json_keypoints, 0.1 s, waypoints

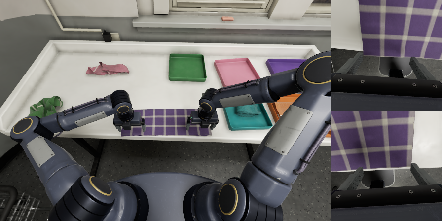R 404 -168 57, 0 0 -100, 0 -100 0, 108. L 396 168 56, 0 0 -100, 0 -100 0, 108. Base. Head 0 56. Camera 44 0 746, 56 0 -83, 0 -100 0
{"right": {"points": [403.5, -167.6, 176.8, 403.5, -103.9, 56.7, 404.1, -231.7, 56.9]}, "left": {"points": [396.2, 167.8, 175.7, 396.5, 103.8, 55.7, 396.3, 231.7, 55.7]}, "base": [0.0, 0.0, 0.000], "head": [0.001, 0.979]}

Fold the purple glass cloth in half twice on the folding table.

{"right": {"points": [404.4, -163.6, 176.8, 403.5, -101.4, 56.7, 404.0, -226.2, 56.8]}, "left": {"points": [406.2, 172.8, 175.8, 402.8, 110.4, 55.8, 409.7, 235.1, 55.7]}, "head": [-0.014, 0.972]}
